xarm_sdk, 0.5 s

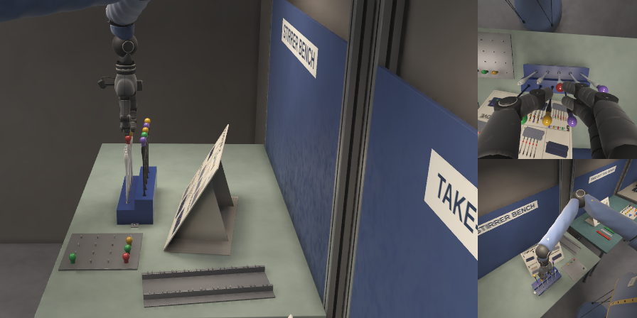R 657 64 273, 0 0 -100, 30 96 0, 15, tips 0 -19 176, 15 17 177, -15 19 178. Base. Camera 268 -1818 866, 36 87 -34, 93 -37 3
arm.set_servo_cartesian([657.3, 64.5, 272.9, 179.9, 0.0, 162.8])
arm.set_gripper_position(84)
arm.move_thumb(0.0, -19.4, 176.0)
arm.move_index(15.2, 17.4, 177.3)
arm.move_middle(-15.2, 18.9, 177.8)
base.move(0.0, 0.0, 0.0)

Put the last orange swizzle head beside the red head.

arm.set_servo_cartesian([605.9, -47.1, 295.4, 179.9, -0.1, 152.6])
arm.set_gripper_position(113)
arm.move_thumb(0.0, -21.4, 176.0)
arm.move_index(15.2, 19.8, 177.3)
arm.move_middle(-15.2, 21.0, 177.8)
